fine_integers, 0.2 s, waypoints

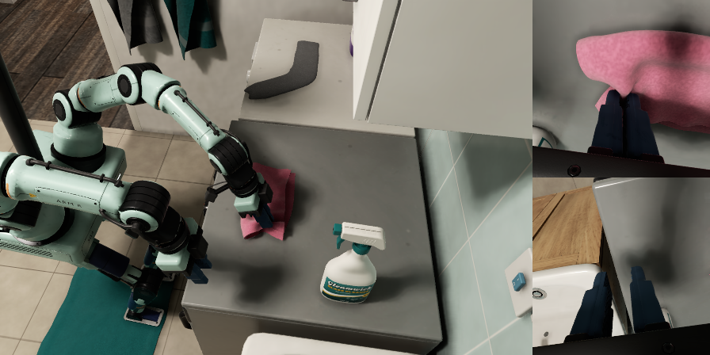R 409 -296 133, 29 -1 -96, 1 100 -1, 22. L 514 -100 38, 38 -8 -92, 4 100 -7, 7. Camera 577 -624 872, -8 62 -78, 99 13 1
40864,-29586,13314,96,28460,-91,2216,51372,-10030,3751,330,27451,-1071,704

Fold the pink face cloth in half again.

40841,-29576,13334,98,28458,-89,2216,51455,-7399,7718,-187,27327,-3631,561
